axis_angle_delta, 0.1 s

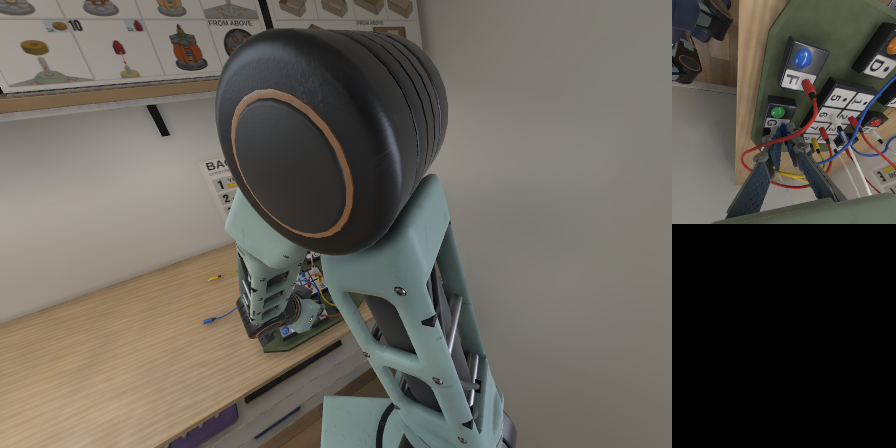R 317 207 79, 48 -24 -85, 47 88 2, 11. Head 2 42. Camera 3 138 683, 74 3 -67, 4 -100 0

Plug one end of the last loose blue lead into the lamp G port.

position: 0.0 0.0 -1.1; rotation: 0.39 0.91 0.14 0.2; gripper: 0.0
head: 0.0 -0.1
